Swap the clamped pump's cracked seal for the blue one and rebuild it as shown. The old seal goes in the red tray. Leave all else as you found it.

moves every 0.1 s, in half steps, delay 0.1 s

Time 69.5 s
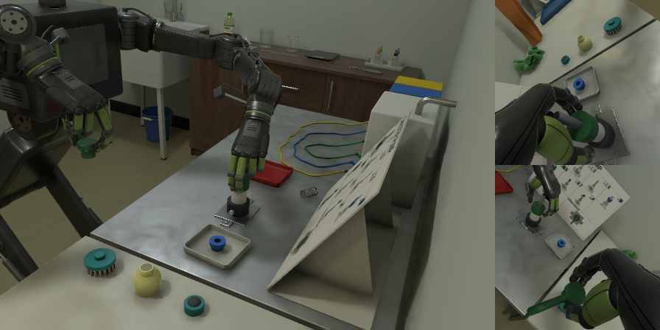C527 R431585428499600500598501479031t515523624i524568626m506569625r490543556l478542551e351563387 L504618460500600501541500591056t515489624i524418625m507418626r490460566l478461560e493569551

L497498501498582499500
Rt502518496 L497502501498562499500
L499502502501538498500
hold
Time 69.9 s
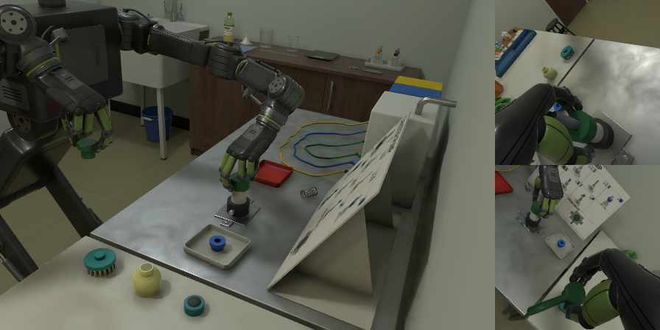C527 R431585428499600500598501479031t515523624i524568626m506569625r490543556l478542551e352563387 L504619459500600500578501563056t515489624i524418625m507418626r490460566l478461560e489570537

hold
hold
L499498504500500500500
Lt500495500i500505500m500505499
L499498502
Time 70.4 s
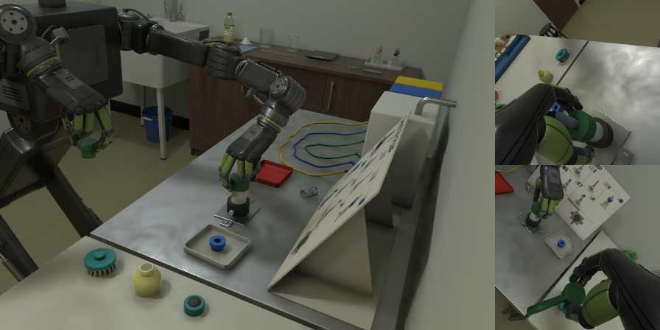C527 R431585428499600500598501479031t516523624i524568626m506569625r490543556l478542551e352563387 L504619460500600500579500562056t515488624i524418625m507418626r490460566l478461560e489569536

Lt500495500i500505500m500505500
Lt500496500i500505500m500504500
Lt500496500m500504500
Li500499500m499500500
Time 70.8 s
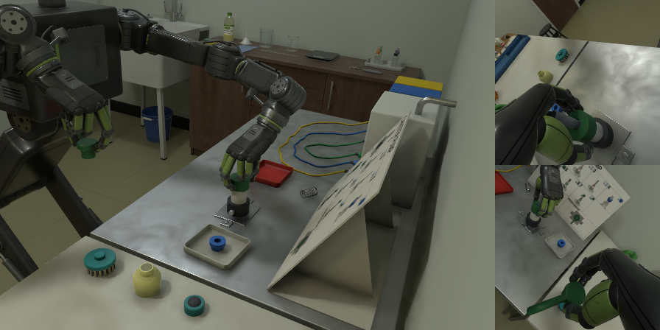C527 R431585428499600500598501479031t516523624i524568626m506569625r490543556l478542551e352563387 L504619459500600500579500562043t515482624i524424625m507424625r490460566l478461560e489569536

Lt500496500m500499500
Lt500496500
Lt500496500
Lt500494499i499504500m500505499r500500499l501500499
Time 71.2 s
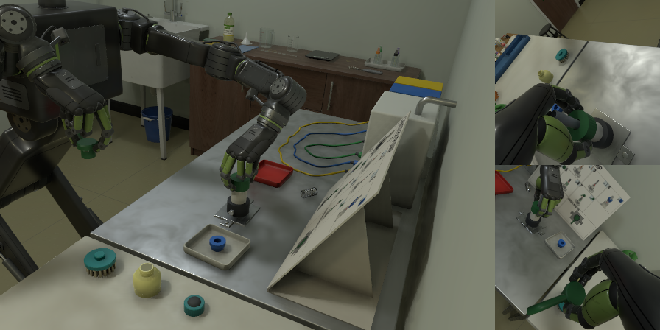C527 R431585428499600500598501479031t516523624i524568626m506569625r490543556l478542551e352563387 L504619460500600500579500562042t515479624i524422625m506423625r490460566l478461560e489569536

Lt501485497i499510499m500510498r500500497l501500497
Lt502476493i499514498m499514496
Lr500500497l501500497
Lt502475493i499513498m500513497r500500497l501499498
Lm500513496l501499498
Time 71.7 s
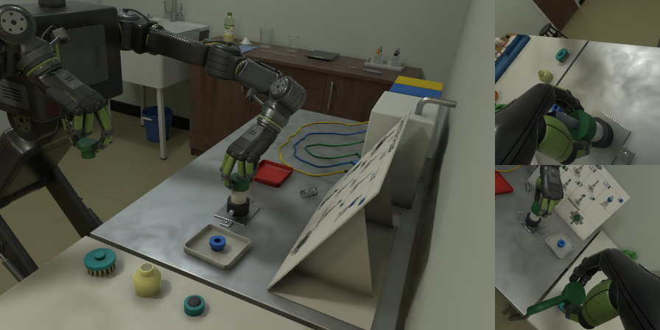C527 R431585428499600500598501479031t516523624i524568626m506569625r490543556l478542551e352563387 L504619460500600500579500562038t515478624i524424625m506425625r490460563l479461556e489569536

Lr500500497l500500498
Ll500500498
L499496504500494500500r500499497l500500498
L499494504500478500500
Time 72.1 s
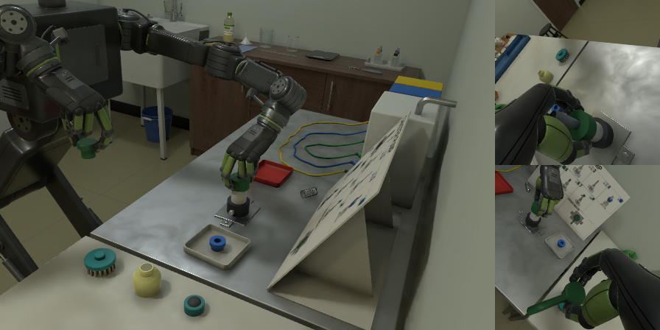C527 R431585428499600500598501479031t516523624i524568626m506569625r490543556l478542551e352563387 L504619460500600500578500563038t515478624i524425625m506425625r490460559l479460553e489570537

L499494504500462500500t503475493r500499498l500499498e513500547
L499494502498448499500
L499494502498440499500
L499494502500436500500i498513497r500499499l500499499
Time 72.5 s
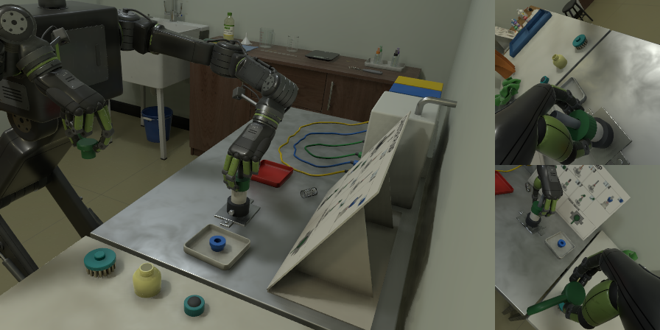C527 R431585428499600500598501479031t516523624i524568626m506569625r490543556l478542551e352563387 L504619460500600500550500587038t515478624i525425626m506426625r490459557l478459551e492570549

L499494502500434500500e510480546
L500494500498436499500
L502496501498436499500r499499499
L502494501500436500500
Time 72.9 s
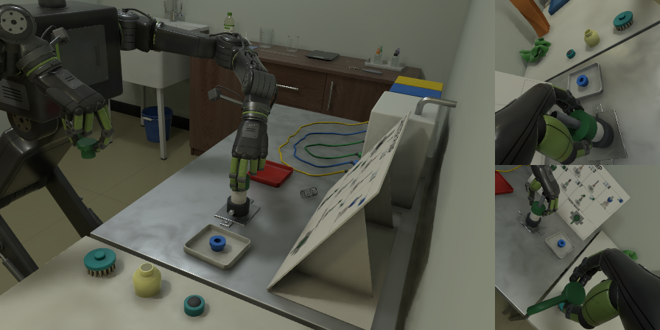C527 R431585428499600500598501479031t516523624i524568626m506569625r490543556l478542551e352563387 L504619460500600500503500600038t516478624i524425625m506426625r490458556l478458551e494565558

L502494501500436500500
L502496501498434499500e501474496
L502496501498434499500
L503496499500434500500
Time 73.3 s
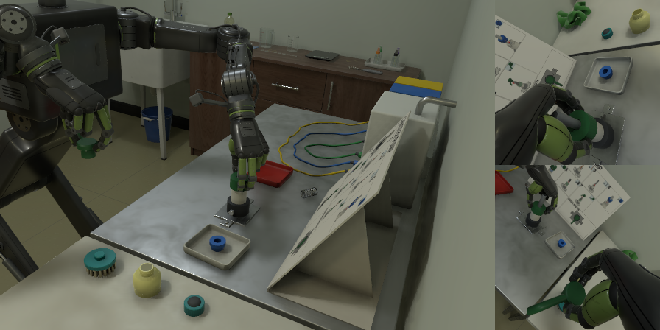C527 R431585428499600500598501479031t516523624i524568626m506569625r490543556l478542551e351562387 L504619460500600500451500587038t516479624i524426625m506427625r490457556l478458551e494560558

L503494499500440500500
L504492501501452498500i498511498m500511497
Ri498490497 L504492501501466498500e499490478
hold
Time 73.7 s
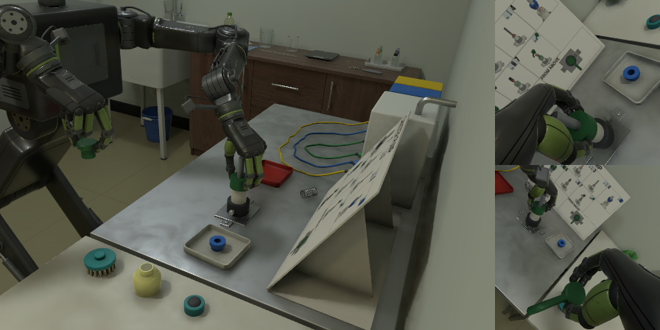C527 R431585428499600500598501479031t516523624i524567625m506569625r490543556l478542551e352563387 L504619460500600500426500568038t515479624i524426625m506427625r490457556l478458551e494560553

L504492501
L504492501501498498500
hold
hold
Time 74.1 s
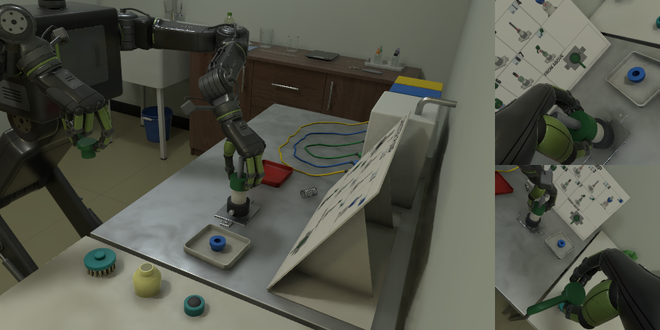C527 R431585428499600500598501479031t516523624i524567625m506569625r490543556l478542551e352563387 L504619460500600500426500567038t515479624i524426625m506427625r490457556l478458551e494560553

L504492501500484500500
L504492501500466500500
L504492501500448500500
L504492501501434498500
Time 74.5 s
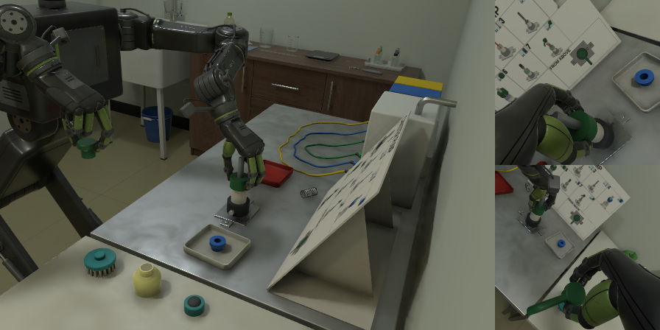C527 R431585428499600500598501479031t516523624i524567625m506569625r490543556l478542551e352563387 L504619460499600500413499549038t515479624i524426625m506427625r490457556l478458551e493560548

L506492502501426498500
L506492502501426498500e482500430
L506492502501426498500e478500429
L506492502501424498500e475504432
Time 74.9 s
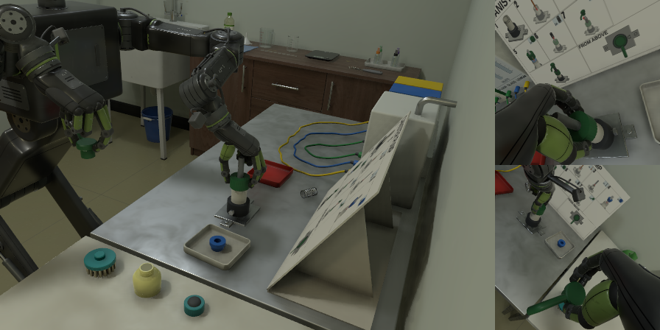C527 R431585428499600500598501479031t516523624i524567625m506569625r490543556l478542551e352563387 L504618459500600499401500489038t514480624i523427625m506427625r490457556l478458551e489561535

L505494504502424501500
L502498505502426501500t505472492m499510497
L502498505502426501500e467498438
L500498506502428501500
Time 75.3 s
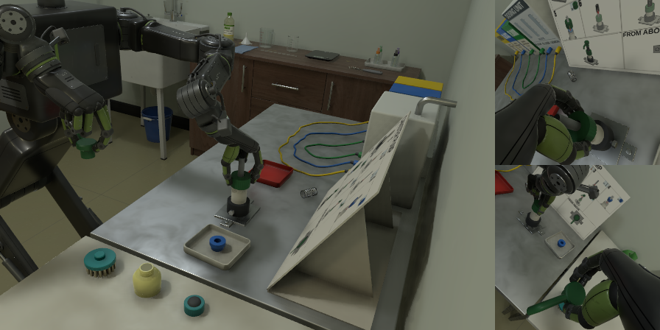C527 R431585428499600500598501479031t516523624i524567625m506569625r490543556l478542551e352563387 L504618459500600499421499439038t513480624i523427625m505427625r490457556l478458551e483562522

L501496504503442499500
L501498504502458501500
L500500506502476501500
hold
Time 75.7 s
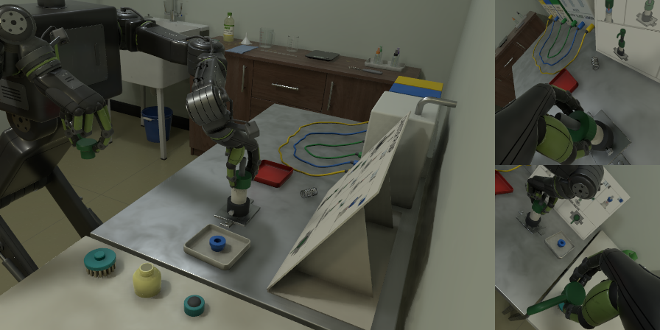C527 R431585428499600500598501479031t516523624i524567625m506569625r490543556l478542551e352563387 L504617459500600499439500421038t514479624i523426625m505427625r490457556l478458551e478563515

hold
L497498508501506503500e504492501
L495496509501514503500
L495494507502522501500
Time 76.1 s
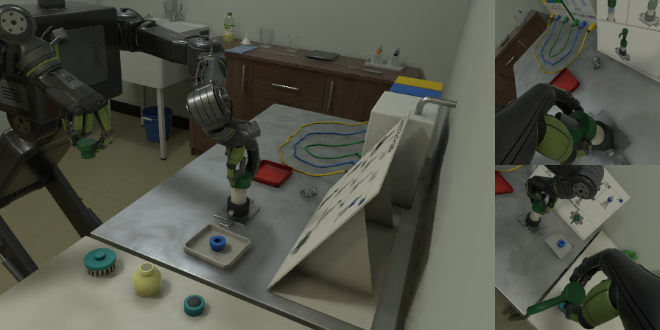C527 R431585428499600500598501479031t516523624i524567625m506569625r490543556l478542551e352564387 L504617459500600499436500424038t515479624i523426625m505427625r490457556l478458551e479562516

L496490505502530501500
L496490505500534500500e517482525
L496490505500536500500e519472526
L498490506499536502500e515470524
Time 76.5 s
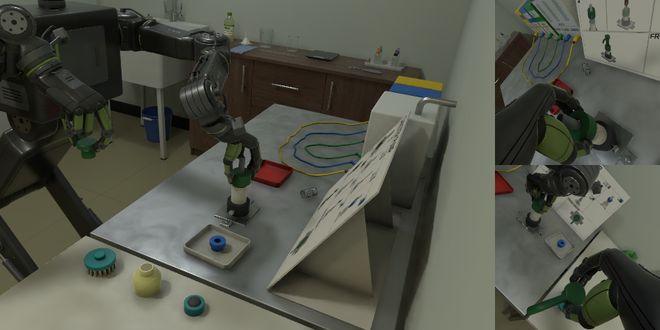C527 R431585428499600500598501479031t516523624i524567625m506569625r490543556l478542551e352563387 L504615460500600500419500442038t516479624i523425625m505427625r490457556l478458551e483558521

L499490504499536502500
L497490503500536500500
L499490502500536500500
L499490502500538500500
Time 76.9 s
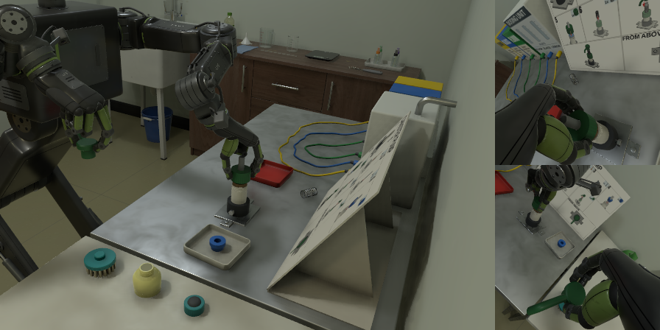C527 R431585428499600500598501479031t516523624i524567625m506569625r490543556l478542551e352563387 L504614460500600500406500467038t516478624i523425625m505427625r490457556l478458551e486555528

L499488504500538500500
L499488504500536500500
L499490504500536500500
L499492502500536500500
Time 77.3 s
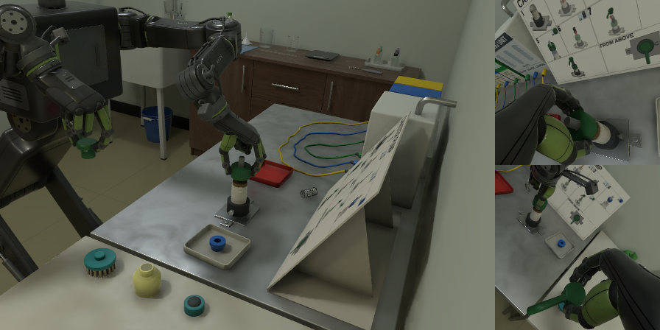C527 R431585428499600500598501479031t516523624i524567625m506569625r490543556l478542551e352563387 L504612460500600500400500495038t516478624i523425625m505427625r490457556l478458551e489553535

L499490502499536502500t501474493i500512498
L499490502498534499500
L501490503498530499500
L499492502500526500500
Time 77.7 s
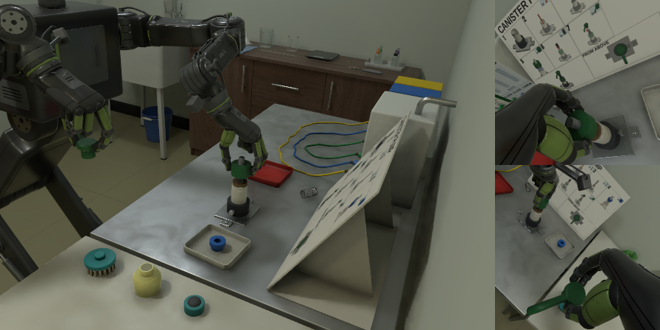C527 R431585428499600500598501479031t516523624i524567625m506569625r490543556l478542551e352563387 L504610460500600500402500521038t515478624i524425625m505426625r490457556l478458551e491552541

L499494502500518500500
L499496502500508500500
L499496502
hold
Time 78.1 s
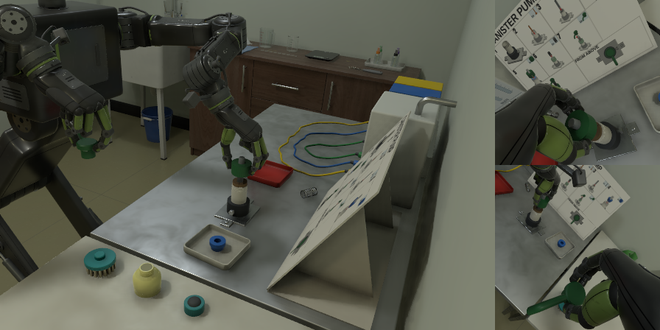C527 R431585428499600500598501479031t516523624i524567625m506569625r490543556l478542551e352563387 L504610460500600501404500529038t515478624i524425625m505426625r490457556l478458551e492552543

L499498504498500499500
hold
hold
hold
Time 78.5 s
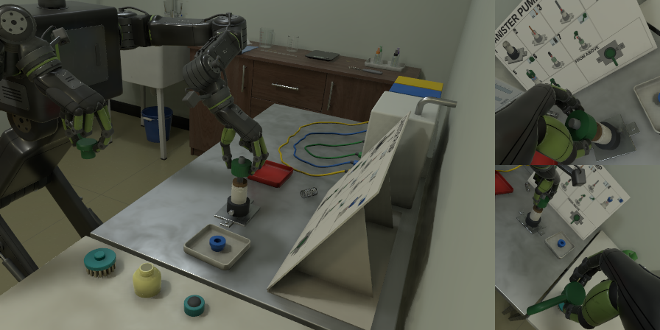C527 R431585428499600500598501479031t516523624i524567625m506569625r490543556l478542551e352563387 L504610460500600500404500529038t515478624i524425625m505426625r490457556l478458551e492552544

hold
L499492502500506500500
L499486502500512500500
L499482502500518500500
L499480502500522500500
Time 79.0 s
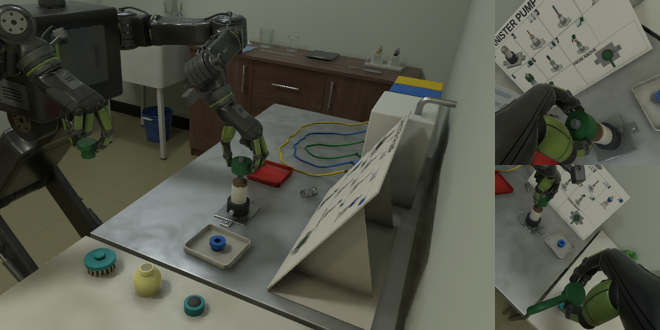C527 R431585428499600500598501479031t516523624i524567625m506569625r490543556l478542551e352563387 L504607460500600500408500539038t515478624i524425625m505426625r490457556l478458551e492551546

L499476504500526500500
L499476504499528502500
L499474502499528502500
L499474502500528500500
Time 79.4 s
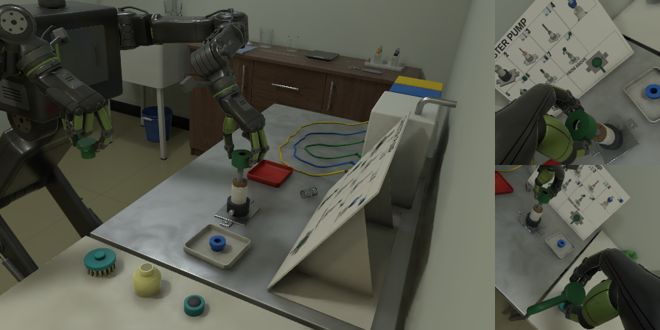C527 R431585428499600500598501479031t516523624i524567625m506569625r490543556l478542551e352563387 L504603460500600500417499555038t515478624i524425625m505426625r490457556l478458551e493549551

L501474503498528499500
L499474502498528499500
L499476502500526500500e500488513
L499478504500524500500
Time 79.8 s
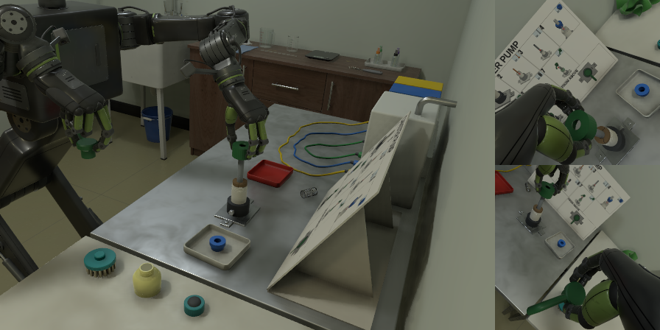C527 R431585428499600500598501479031t516523624i524567625m506569625r490543556l478542551e352563387 L504598460500600500430500571038t515478624i524425625m505426625r490457556l478458551e493548555

Rt500519495i499491498 L499482504500520500500
L499486502500514500500
hold
L499494502
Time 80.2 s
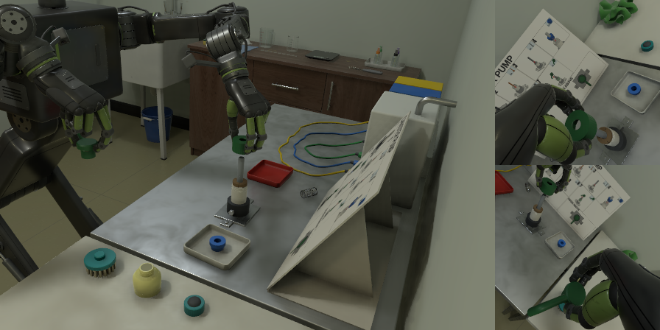C527 R431585428499600500598501479030t514523624i524567626m506569625r490543556l478542551e352563387 L504595460500600500438500579038t515478624i524425625m505426625r490457556l478458551e493547556

hold
Rt502518496m500491497
L498498506
L491500514
L485500526
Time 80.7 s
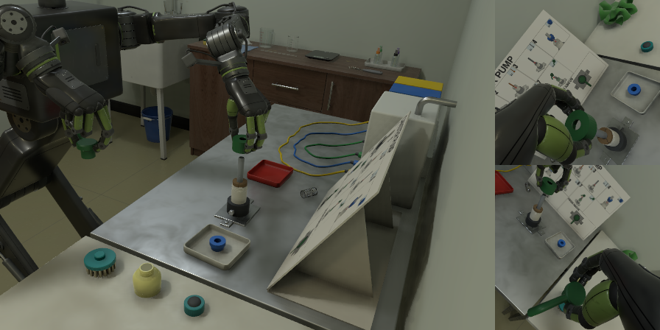C527 R431585428499600500598501479031t515523624i524567626m506569625r490543556l478542551e352563387 L503595460500600500438500578038t515478624i524425625m505426625r490457556l478458551e493547557

L477498536
L470496545
L465498551
L465500553
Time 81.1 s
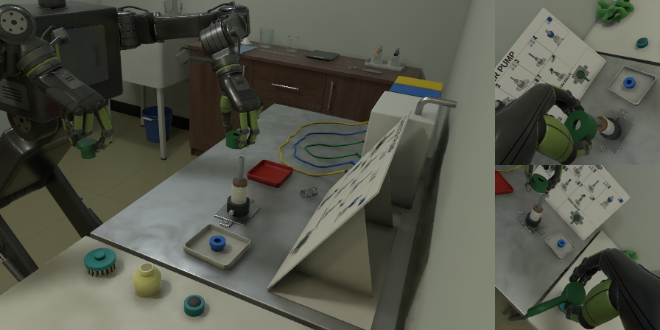C527 R431585428499600500598501479031t515523624i524567626m506569625r490543556l478542551e352563387 L498595468500600500438500578038t515478624i524425625m505426625r490457556l478458551e493547566

L465508553e495496545
L465518551
Rt503518496 L470534545
L477548536
